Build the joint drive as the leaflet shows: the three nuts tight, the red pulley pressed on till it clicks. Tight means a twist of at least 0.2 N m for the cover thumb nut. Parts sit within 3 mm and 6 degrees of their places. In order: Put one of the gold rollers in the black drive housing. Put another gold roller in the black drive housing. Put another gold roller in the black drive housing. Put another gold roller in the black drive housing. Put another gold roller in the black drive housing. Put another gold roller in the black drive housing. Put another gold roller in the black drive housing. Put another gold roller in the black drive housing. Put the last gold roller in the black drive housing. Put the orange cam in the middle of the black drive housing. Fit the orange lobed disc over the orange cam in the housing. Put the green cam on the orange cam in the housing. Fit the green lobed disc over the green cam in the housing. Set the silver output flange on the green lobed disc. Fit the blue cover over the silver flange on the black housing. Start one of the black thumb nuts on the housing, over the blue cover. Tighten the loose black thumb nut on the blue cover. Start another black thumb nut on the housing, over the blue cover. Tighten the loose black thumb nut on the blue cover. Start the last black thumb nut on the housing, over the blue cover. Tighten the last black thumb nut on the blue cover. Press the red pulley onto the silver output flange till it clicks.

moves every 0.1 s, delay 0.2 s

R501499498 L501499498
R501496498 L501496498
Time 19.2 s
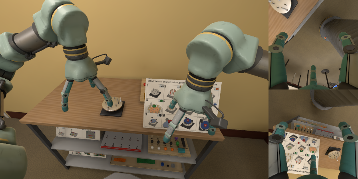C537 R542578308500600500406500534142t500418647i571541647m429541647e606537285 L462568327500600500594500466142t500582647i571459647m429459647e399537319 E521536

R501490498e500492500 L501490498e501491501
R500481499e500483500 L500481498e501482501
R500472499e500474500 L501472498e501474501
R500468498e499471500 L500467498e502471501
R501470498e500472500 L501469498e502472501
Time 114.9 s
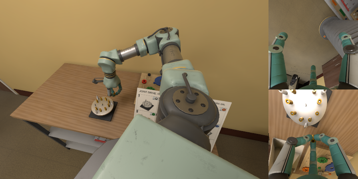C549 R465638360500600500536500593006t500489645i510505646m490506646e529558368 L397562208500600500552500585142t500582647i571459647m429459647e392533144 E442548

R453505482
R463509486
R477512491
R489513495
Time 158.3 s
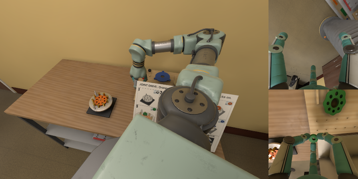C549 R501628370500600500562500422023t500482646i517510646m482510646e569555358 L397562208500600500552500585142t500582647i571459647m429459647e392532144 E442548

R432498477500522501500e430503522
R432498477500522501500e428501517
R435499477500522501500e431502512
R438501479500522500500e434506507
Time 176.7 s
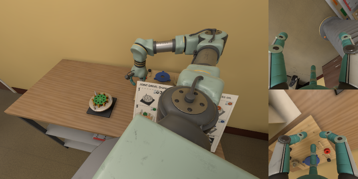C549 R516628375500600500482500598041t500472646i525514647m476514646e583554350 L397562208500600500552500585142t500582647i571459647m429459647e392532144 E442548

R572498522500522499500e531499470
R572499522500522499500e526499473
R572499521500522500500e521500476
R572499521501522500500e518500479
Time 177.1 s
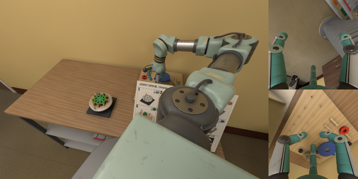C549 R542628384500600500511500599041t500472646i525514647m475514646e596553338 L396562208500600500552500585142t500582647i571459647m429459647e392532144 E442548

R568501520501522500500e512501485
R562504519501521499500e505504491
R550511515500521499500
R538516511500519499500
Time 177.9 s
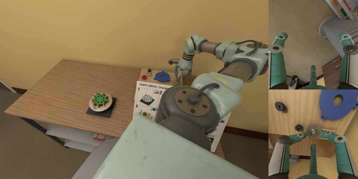C549 R581635396500600500559500581041t500472646i525514647m475514646e601557332 L396562208500600500552500585142t500582647i571459647m429459647e391532144 E442548

hold
hold
hold
R500506498
R500513498
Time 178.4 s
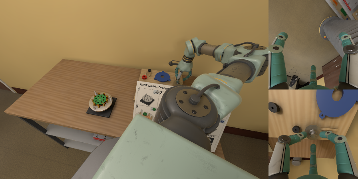C549 R581637397500600500561500579041t500472646i525514647m475514646e601558332 L396562208500600500552500586142t500582647i571459647m429459647e392532144 E442548

R500517498e497509503
R500514499e497508503
R500508499500500500500e498507502
hold
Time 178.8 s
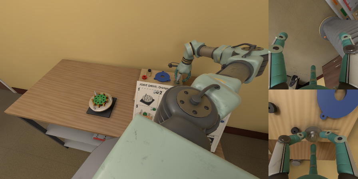C549 R581642397500600500562500579041t500472646i525514647m475514646e600560333 L396562208500600500552500585142t500582647i571459647m429459647e392532144 E442548

hold
hold
hold
Rt500504500i496497499m503498500
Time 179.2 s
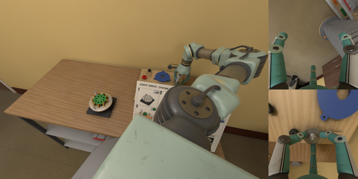C549 R581643397500600500562500579041t500472646i525515647m475514646e600561333 L396562208500600500552500586142t500582647i571459647m429459647e392532144 E442548

Ri495497499m504498500
Rt500504500i495497500m504498500
Rt500504500i496498500m504498500
Rt500504500i496498500m504498500
Rt500504500i496498500m504497500
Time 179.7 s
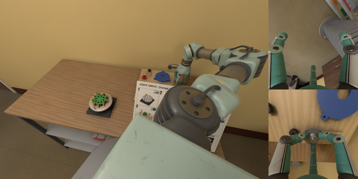C549 R581644397500600500562500579031t500476646i520512647m479512646e600561333 L396562208500600500552500585142t500582647i571459647m429459647e392532144 E442548

Rt500504500i496498500m504497500
Rt500504500i501500500m504497500
Rt500501499i498498499m502499499
Rt500504498i493496497m506497497
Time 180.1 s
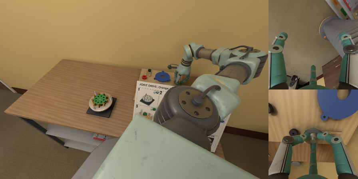C549 R581643397500600500561500579023t500481647i517510647m483510647e600561333 L396562208500600500552500585142t500582647i571459647m429459647e392532144 E442548

R501498499
R501492499
R500484499
R498473498
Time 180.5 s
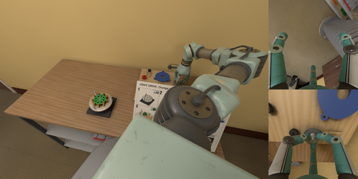C549 R581643397500600500562500579022t500481646i517509647m484510646e600561332 L396562208500600500552500585142t500582647i571459647m429459647e392532144 E442548

R494464496
R484457493t500505498m506497497e504484496
R470457489i493496497m506496497e503487497
R453467483t500506497i492495496m507495496
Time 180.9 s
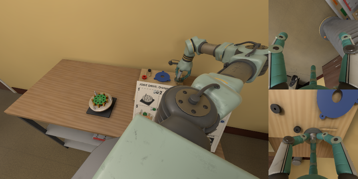C549 R579632396500600500562500579022t500481646i517510647m484510646e601555331 L396562208500600500552500585142t500582647i571459647m429459647e392532144 E442548

R440479479
R432490477
R430496477m507496497e484503522
R430498476e479507524
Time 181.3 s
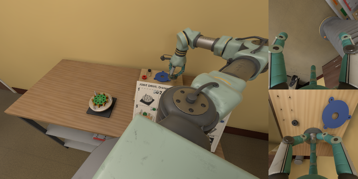C549 R559623389500600500561499579022t500481646i516509646m484509646e600553333 L396562208500600500552500585142t500582647i571459647m429459647e392532144 E442548

R430499475e475507527
R430498475e469503532
R430498476e463502534
R430498476
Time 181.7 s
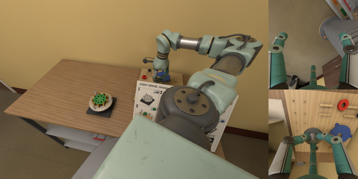C549 R533623380500600500562499579022t500481646i516509646m484509646e591554342 L396562208500600500552500585142t500582647i571459647m429459647e392532144 E442548

R430498476500499500500
R430498476
R430498475
R431498475
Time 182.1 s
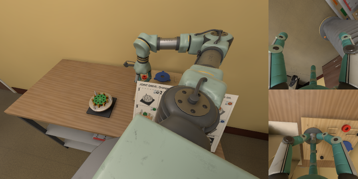C549 R507623372501600500561499579022t500481646i516509646m484509646e574554356 L397562208500600500552500585142t500582647i571459647m429459647e392532144 E442548

R431498475
R431498476e430498522
R431498476e427497517
R434499478e430497512
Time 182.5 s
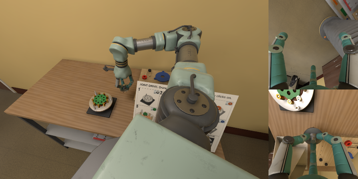C549 R481623363501600500561499579022t500481646i516509646m484509646e550555366 L397562208500600500552500585142t500582647i571459647m429459647e392532144 E442548

R440501479
R450505482
R460508485500499501500
R475512491
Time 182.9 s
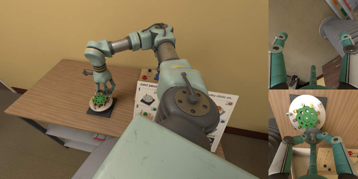C549 R458624355501600500561499579022t500481646i516509646m484509646e526554368 L397562208500600500552500585142t500582647i571459647m429459647e393532144 E442548

R488513495
R497508499
R500503499
hold
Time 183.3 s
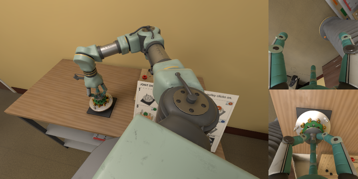C549 R451629353501600500560499580022t500481646i516509646m484509646e519557368 L397562208500600500552500585142t500582647i571459647m429459647e393532144 E442548

hold
R500502499
R500506499
R501506499
R501504500
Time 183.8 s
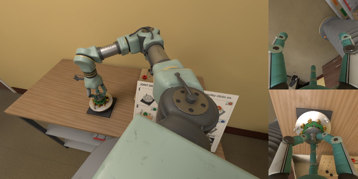C549 R451629353500600500560500580022t500481646i516509646m484509646e518558368 L397562208500600500552500585142t500582647i571459647m429459647e393532144 E442548

R501503500
R501502500
R501501499
hold
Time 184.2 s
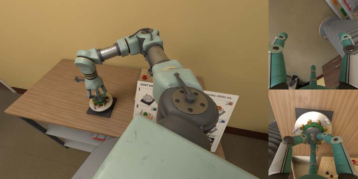C549 R451632353500600500560500580022t500481646i516509646m484509646e518559368 L397562208500600500552500585142t500582647i571459647m429459647e393532144 E442548

hold
hold
R502500499
R503502499
R503503499
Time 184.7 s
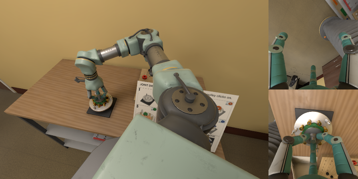C549 R451632353500600500560500580022t500481646i516509646m484509646e518559368 L397562208500600500552500585142t500582647i571459647m429459647e393532144 E442548

R502503499
R501504499
R500505500
hold
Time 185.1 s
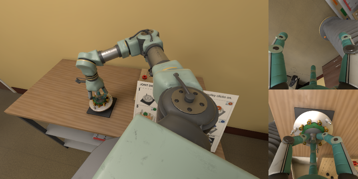C549 R451634353500600500560500580022t500481646i516509646m484509646e519560368 L397562208500600500552500585142t500582647i571459647m429459647e393532144 E442548

R501501499
R501499499
hold
hold
Rt500503499i496498498m504498498
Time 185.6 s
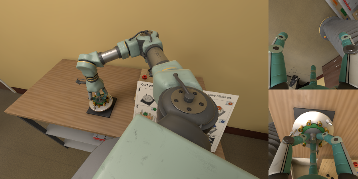C549 R451635353500600500560500580023t500480646i517510647m483510647e518560368 L397562208500600500552500585142t500582647i571459647m429459647e393532144 E442548

Rt500501500i500500501m501500500
Rt500499500i501501500m499501500
Rt500497500i502501500m498501500
Rt500496500i503502500m497502500
Rt500496500i503502500m497502500
Rt500498500i503502500
Ri503501500
Ri502501500m499500500
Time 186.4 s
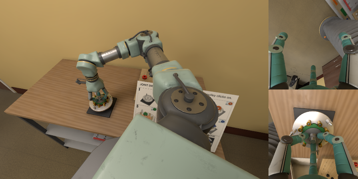C549 R451635353500600500560500580031t500476646i520512646m480512646e518560368 L397562208500600500552500585142t500582647i571459647m429459647e393532144 E442548

Ri501500500
R501495499
R501489499
R501486499m499501500
Rt500499500i501501500
